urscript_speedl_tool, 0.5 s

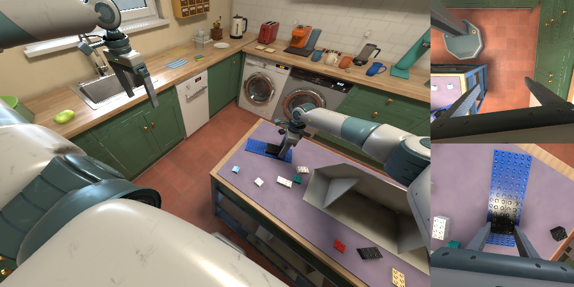R 365 637 467, 0 100 -1, 35 1 94, 62. L -289 329 496, 0 100 0, -86 0 51, 128. Base. Camera 1534, 0 78 63, 100 0 0

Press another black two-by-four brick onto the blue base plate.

speedl(in_tool([0.000, 0.000, -0.002, 0.00, 0.00, 0.00]), a=5) # right
rq_move(107) # right
speedl(in_tool([0.000, 0.000, 0.000, 0.00, 0.00, 0.00]), a=5) # left
rq_move(0) # left
set_base([0.000, 0.000, 0.000])
